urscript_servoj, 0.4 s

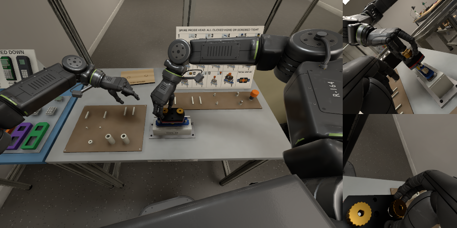R joints 98 37 -104 100 130 -67 -75, 431 -65 136, 1 -1 -100, -60 80 -1, 34, tips 12 16 105, 20 63 105, 6 62 105, -8 34 56, -18 33 50. L joints 78 34 -85 71 144 -74 -87, 518 61 133, -15 -40 -90, 32 84 -43, 46, tips 12 1 103, 13 -79 103, 5 -36 62, -8 -33 55, -18 -32 50. Torso joints 739. Base. Head -13 53. Camera 127 -17 534, 58 -13 -80, -23 -97 0
servoj([1.7115, 0.6460, -1.8113, 1.7379, 2.2773, -1.1766, -1.3176]) # right
rq_move(148) # right
set_thumb([0.012, 0.016, 0.105]) # right
set_index([0.020, 0.063, 0.105]) # right
set_middle([0.006, 0.062, 0.105]) # right
set_ring([-0.008, 0.034, 0.056]) # right
set_little([-0.018, 0.033, 0.050]) # right
servoj([1.3678, 0.6004, -1.4847, 1.2453, 2.5119, -1.2832, -1.5148]) # left
rq_move(110) # left
set_thumb([0.012, 0.001, 0.103]) # left
set_index([0.013, -0.079, 0.103]) # left
set_middle([0.005, -0.036, 0.062]) # left
set_ring([-0.008, -0.033, 0.055]) # left
set_little([-0.018, -0.032, 0.050]) # left
set_torso([0.739])
set_base([0.000, 0.000, 0.0000])
set_head([-0.2284, 0.9312])

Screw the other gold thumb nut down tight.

servoj([1.9798, 0.2729, -2.2305, 1.5050, 2.6242, -1.4388, -2.1959]) # right
set_middle([0.006, 0.062, 0.106]) # right
set_ring([-0.008, 0.034, 0.055]) # right
servoj([1.3685, 0.6017, -1.4845, 1.2491, 2.5122, -1.2818, -1.5128]) # left
rq_move(111) # left
set_thumb([0.012, 0.001, 0.102]) # left
set_ring([-0.008, -0.033, 0.054]) # left
set_head([-0.2273, 0.9299])
